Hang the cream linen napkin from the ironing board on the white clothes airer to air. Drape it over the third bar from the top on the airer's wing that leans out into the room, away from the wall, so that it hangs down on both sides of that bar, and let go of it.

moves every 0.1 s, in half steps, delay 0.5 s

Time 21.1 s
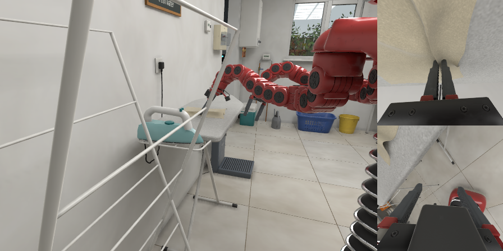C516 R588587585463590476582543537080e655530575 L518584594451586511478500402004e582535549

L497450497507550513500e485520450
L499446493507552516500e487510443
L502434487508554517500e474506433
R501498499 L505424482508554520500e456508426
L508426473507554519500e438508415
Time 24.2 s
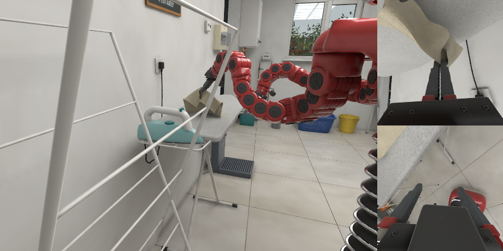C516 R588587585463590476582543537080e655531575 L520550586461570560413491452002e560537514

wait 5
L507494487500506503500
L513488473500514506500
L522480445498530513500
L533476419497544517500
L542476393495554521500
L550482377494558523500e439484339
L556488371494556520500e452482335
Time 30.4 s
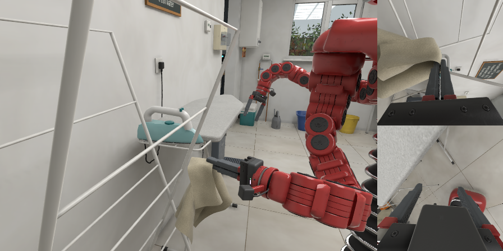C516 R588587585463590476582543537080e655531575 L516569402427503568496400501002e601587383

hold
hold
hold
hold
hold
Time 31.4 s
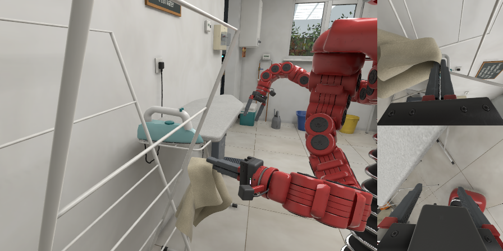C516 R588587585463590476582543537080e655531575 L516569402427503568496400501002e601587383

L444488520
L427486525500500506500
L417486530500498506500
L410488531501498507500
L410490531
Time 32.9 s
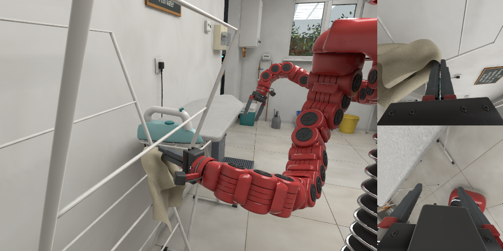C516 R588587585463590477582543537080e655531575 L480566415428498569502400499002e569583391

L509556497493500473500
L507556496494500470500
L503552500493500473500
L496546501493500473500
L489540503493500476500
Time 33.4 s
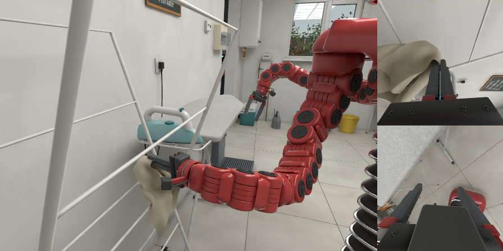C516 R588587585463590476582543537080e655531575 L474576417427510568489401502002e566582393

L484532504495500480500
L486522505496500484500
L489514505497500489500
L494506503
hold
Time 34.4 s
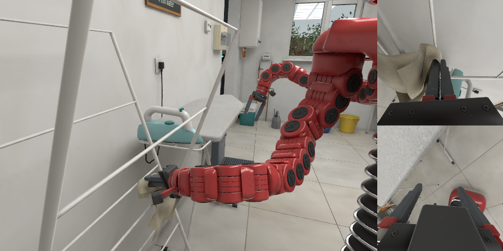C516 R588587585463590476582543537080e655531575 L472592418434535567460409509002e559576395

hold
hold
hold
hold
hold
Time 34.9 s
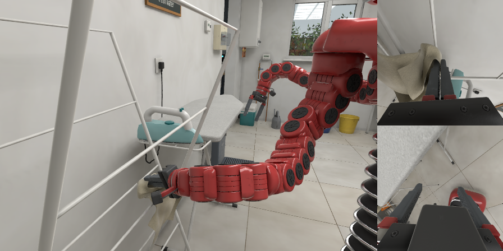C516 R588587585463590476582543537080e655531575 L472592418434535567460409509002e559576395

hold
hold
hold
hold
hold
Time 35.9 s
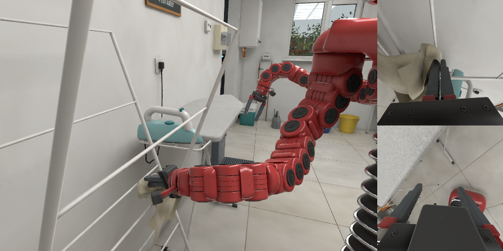C516 R588587585463590476582543537080e655531575 L472592418434535567460409509002e559576395

L490414504526486533500
L484410504528486534500
L479404507529486536500
L473406509529488536500
L469410511529488536500
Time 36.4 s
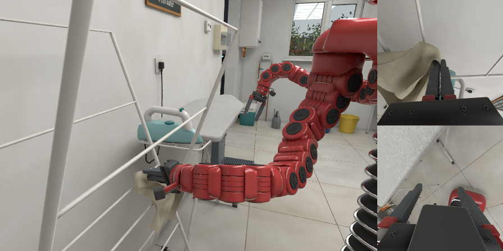C516 R588587585463590476582543537080e655531575 L470583418428522566471404499002e563580395

L462414515528490534500
L456420515526490533500
L453432515524492527500
L454446513518492522500
L464460512512494513500
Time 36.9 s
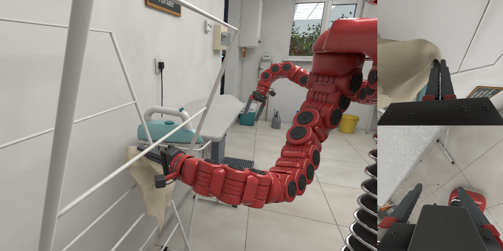C516 R588587585463590477582543537080e655531575 L465564420421490560496403478002e562586400

L476476509508498509500
L489486505
hold
hold
hold
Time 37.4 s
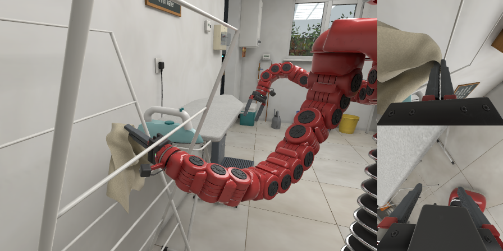C516 R588587585463590477582543537080e655531575 L455550423422465552516409463002e553586407

hold
hold
hold
L503496500
hold
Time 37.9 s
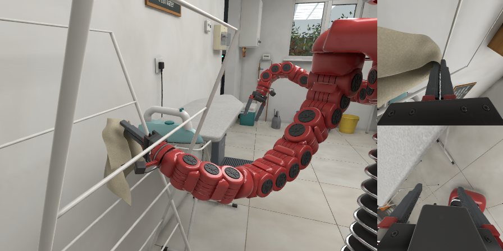C516 R588587585463590476582543537080e655531575 L454549424423464552517409462002e551586408

hold
hold
hold
hold
hold
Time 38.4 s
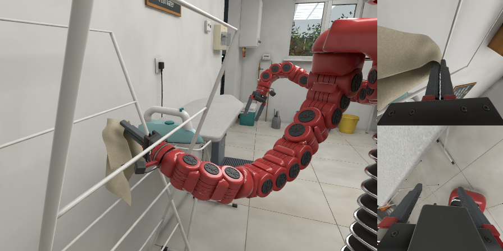C516 R588587585463590476582543537080e655531575 L454549424423464552517409462002e551586408

hold
hold
hold
hold
hold
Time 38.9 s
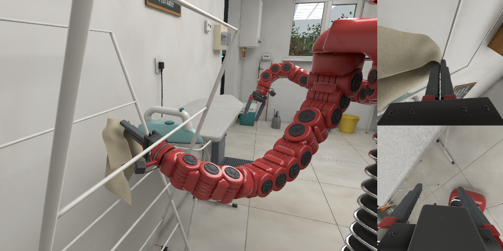C516 R588587585463590476582543537080e655531575 L454549424423464552517409462002e551586408

L511498495
L523498492501500501500
L543500484501502501500
L560502479503504503500
L574506473501506501500
L580510473497506500500
L581518475490508496500
L575528475480508491500
L564542477472510485500
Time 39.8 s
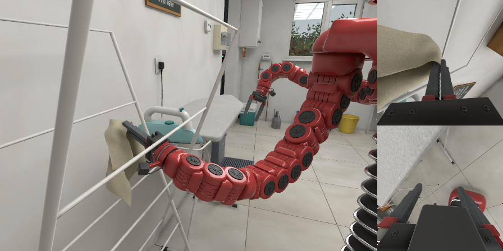C516 R588587585463590476582543537080e655531575 L459550422423463552517409461002e556588407

L551556481466512482500
Re500500503 L546566484462512481500e535468450
L547568483462512481500
L558556480465510484500
L568544476470510490500
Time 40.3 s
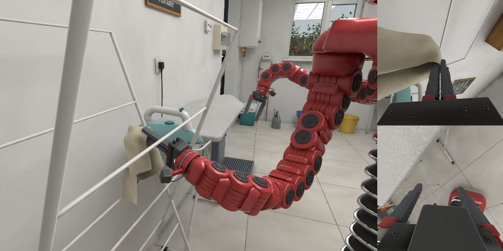C516 R588587585463590476582543537080e655531575 L475555417423472557511406469002e568591400

L575538475478508488500
L576538472483506488500
L573546475489504483500
L570554474491504479500
L561564477492502474500
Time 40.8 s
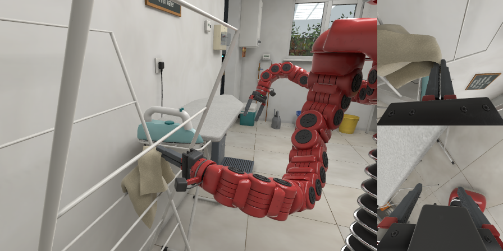C516 R588587585463590476582543537080e655531575 L484568413425495566498400491002e577587391

L554572481492502472500
L541580485494502470500
L530582488494502470500
L517586492494500470500
L507586499493500473500
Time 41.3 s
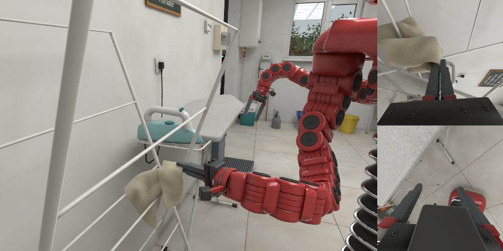C516 R588587585463590476582543537080e655531575 L500579407428513568485401503002e589586387

L493586504493500476500
L483582508493500479500
L477574508493500481500
L476564507495500483500
L480546505496500487500
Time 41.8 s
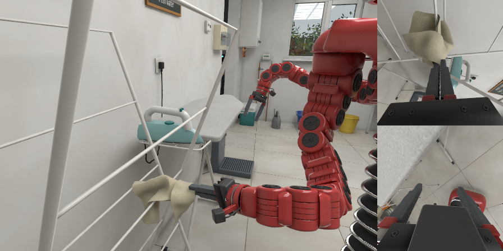C516 R588587585463590476582543537080e655531575 L506596405432529567467406507002e591587387

L486528505
L494514503
hold
hold
hold
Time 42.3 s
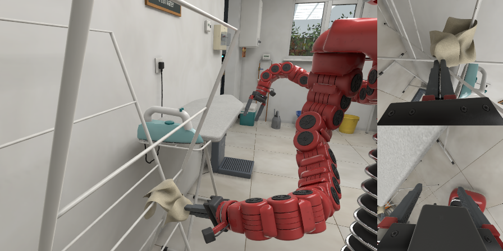C516 R588587585463590476582543537080e655531575 L501612407438541567454412511002e584588389

hold
hold
hold
hold
hold
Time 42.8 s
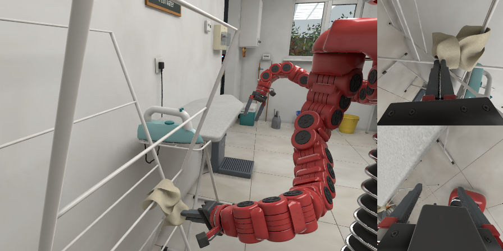C516 R588587585463590476582543537080e655531575 L500615407438543566452413511002e583588390

hold
hold
hold
hold
hold
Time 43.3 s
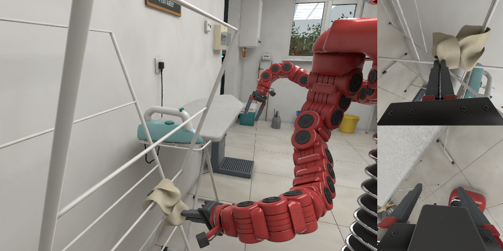C516 R588587585463590476582543537080e655531575 L500615407438543566452413511002e583588390

hold
hold
hold
hold
hold
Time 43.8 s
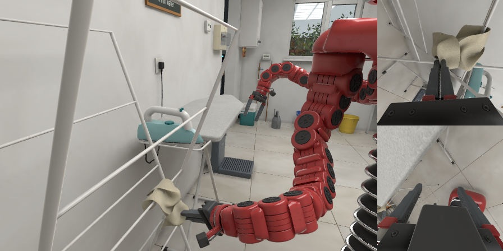C516 R588587585463590476582543537080e655531575 L500615407438543566452413511002e583588390

hold
hold
hold
hold
hold
hold
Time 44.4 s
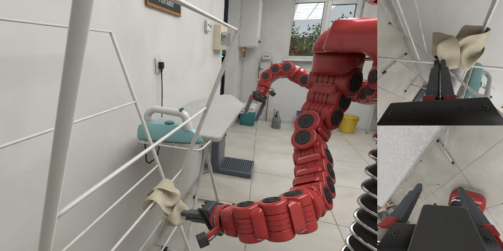C516 R588587585463590476582543537080e655531575 L500615407438543566452413511002e583588390

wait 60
L506490497
L510478496501500504500
L517460495503500509500
L523442492503500514500
L526426492504500518500
L523418492505500520500
L514412495508500523500
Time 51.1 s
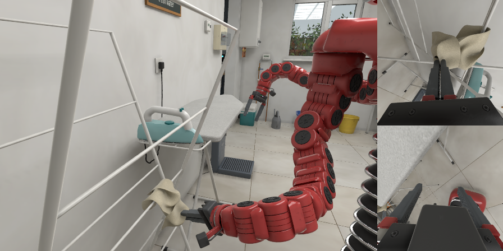C516 R588587585463590476582543537080e655531575 L500615407438543566452413511002e583588390

L501410499507500524500
L489410503508500523500
L479414507509500521500
L469418511512500521500
L459424515512498519500
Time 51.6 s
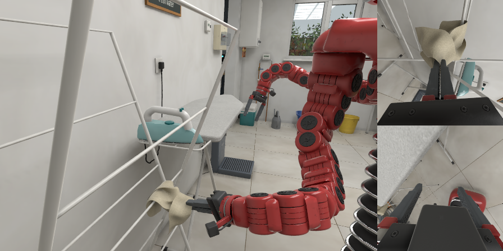C516 R588587585463590476582543537080e655531575 L504602406434535566461408509002e590587387

L450432517512498519500
L443442519512498516500
L437452521514498514500
L432462524511498512500
L432484524507496504500
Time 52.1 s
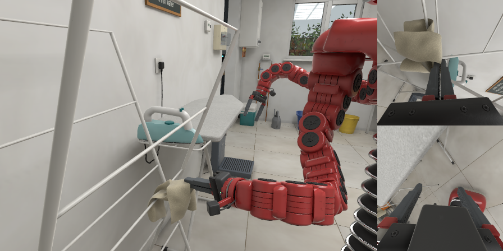C516 R588587585463590476582543537080e655531575 L499582408429518568477403502002e587585386

L442508523503498497500
L477530508496498490500
L519542493489498486500
L553538480486500486500
L571532476488502487500
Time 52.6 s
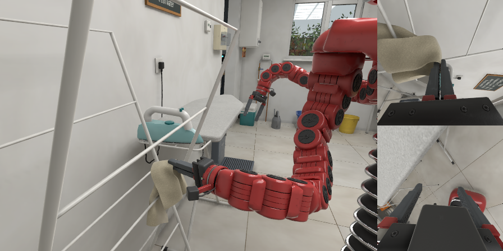C516 R588587585463590476582543537080e655531575 L487573412428506569486401494002e575584389

Re500500500 L574532473487504490500e557494481
L571538476489504488500
L563552479490504487500
L553562483492504483500
L541572485493502481500
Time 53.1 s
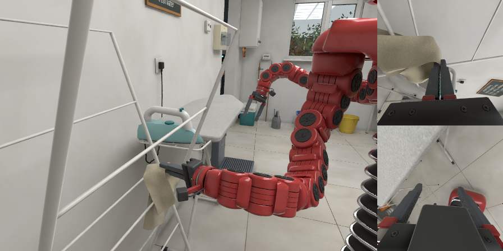C516 R588587585463590476582543537080e655531575 L487580412428515568478402499002e578585389

L527578491493502479500
L511582497492502477500
L497580503493502476500
L486570505495500480500
L483560505496500484500
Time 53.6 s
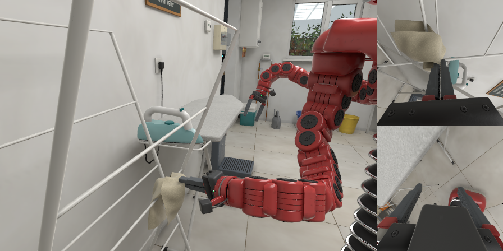C516 R588587585463590476582543537080e655531575 L500592407431528567468406506002e587585387

L484544507496498490500
L490528504496498493500
L494514503
hold
hold
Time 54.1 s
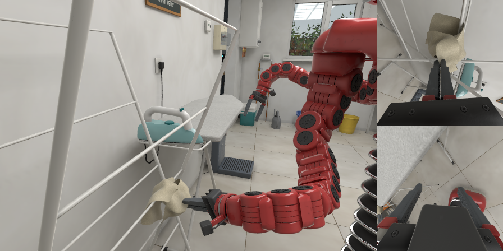C516 R588587585463590476582543537080e655531575 L500609408437540567454412510002e583587389

hold
L503496500
hold
hold
hold
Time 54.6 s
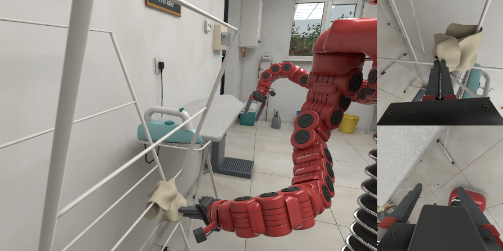C516 R588587585463590476582543537080e655531575 L498613408438543566452413511002e581587390

hold
hold
hold
hold
hold
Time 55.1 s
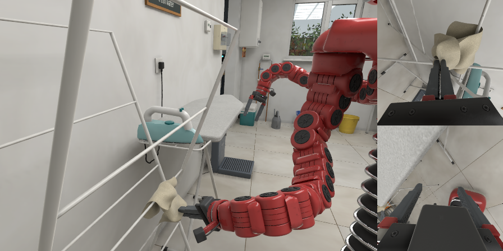C516 R588587585463590476582543537080e655531575 L498613408438543566452413511002e582587390

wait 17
L501498499501500499524
hold
hold
hold
hold
hold
hold
L504496499
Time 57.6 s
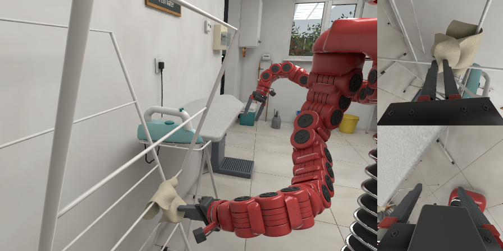C516 R588587585463590476582543537080e655531575 L498613408438543566451413511026e581587390

L506494497
L509492492
L512490489
L519486482
L526482475
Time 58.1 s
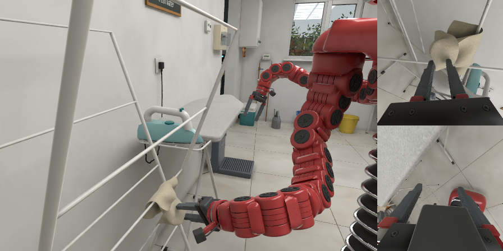C516 R588587585463590476582543537080e655531575 L498613408438543566451414511026e581587390

L535476464
L542470457
L548464449
L553460446
L552462447
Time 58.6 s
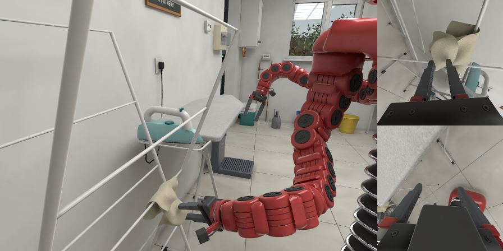C516 R588587585463590476582543537080e655531575 L501611405438543566451414511026e583586388

L546464450
L538470461
L529478472500502500500
L517486483
hold
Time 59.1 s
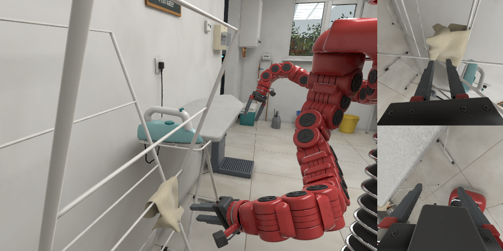C516 R588587585463590476582543537080e655531575 L511604394438543565451414511026e589581382

hold
hold
hold
hold
hold
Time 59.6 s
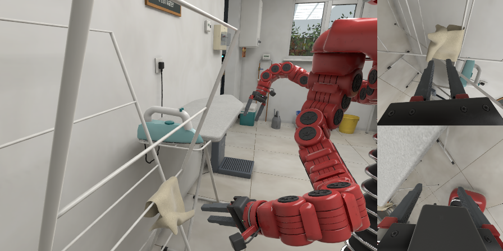C516 R588587585463590476582543537080e655531575 L515600389438543566451414511026e592577379

hold
hold
hold
hold
hold
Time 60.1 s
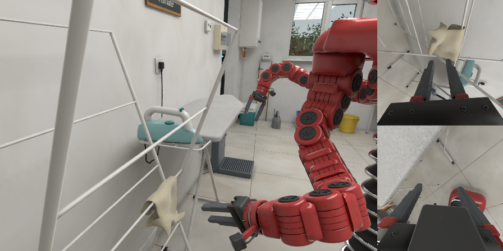C516 R588587585463590476582543537080e655531575 L515600389439543566451414511026e591577379

hold
hold
hold
hold
hold
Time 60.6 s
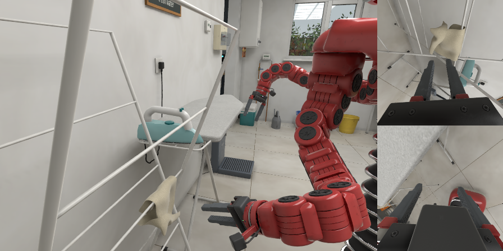C516 R588587585463590476582543537080e655531575 L515600389439543566451414511026e591577379

hold
hold
hold
hold
hold
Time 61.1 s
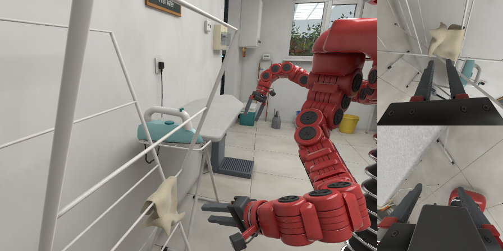C516 R588587585463590476582543537080e655531575 L515600389439543566451414511026e591577379

hold
hold
hold
hold
hold
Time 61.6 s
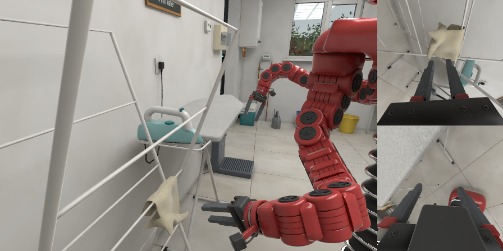C516 R588587585463590476582543537080e655531575 L515600389439543566451414511026e591577379

hold
hold
hold
hold
hold
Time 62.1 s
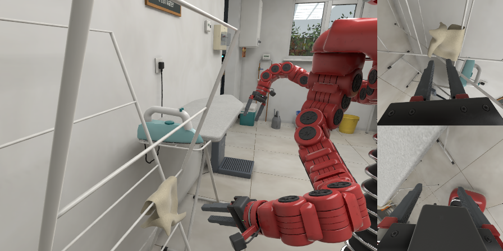C516 R588587585463590476582543537080e655531575 L515600389439543566451414511026e591577379

hold
hold
hold
hold
hold
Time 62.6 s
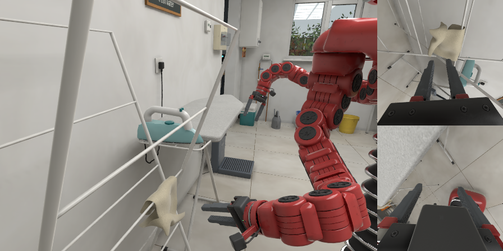C516 R588587585463590476582543537080e655531575 L515600389439543566451414511026e591577379

hold
hold
hold
hold
hold
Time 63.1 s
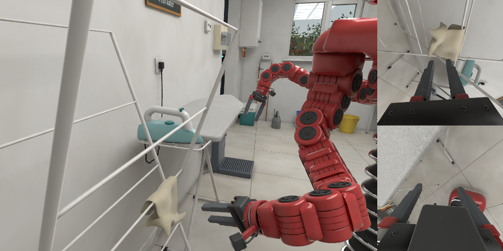C516 R588587585463590476582543537080e655531575 L515600389439543566451414511026e591577379

hold
hold
hold
